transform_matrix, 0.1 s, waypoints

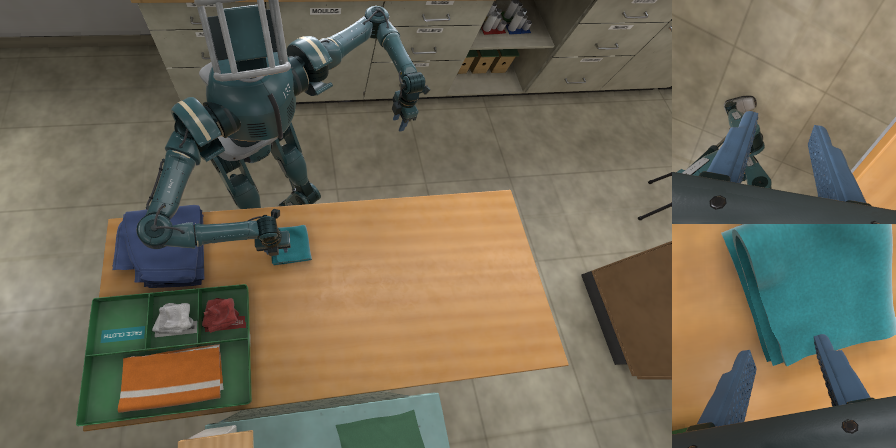R 395 -211 71, 4 6 -100, 55 83 7, 51. L 307 447 175, 1 0 -100, 94 -34 1, 44. Base. Camera 782 -398 1323, -24 30 -92, 64 76 8
right matrix: -0.832 0.553 0.037 0.395 0.554 0.830 0.061 -0.211 0.003 0.071 -0.997 0.071; gripper: 0.051
left matrix: 0.336 0.942 0.005 0.307 0.942 -0.336 -0.002 0.447 0.000 0.005 -1.000 0.175; gripper: 0.044
base: 0.000 0.000 0.000

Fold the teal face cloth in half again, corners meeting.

right matrix: -0.832 0.554 0.031 0.401 0.555 0.831 0.049 -0.207 0.002 0.058 -0.998 0.073
left matrix: 0.336 0.942 0.005 0.307 0.942 -0.336 -0.002 0.447 0.000 0.006 -1.000 0.175
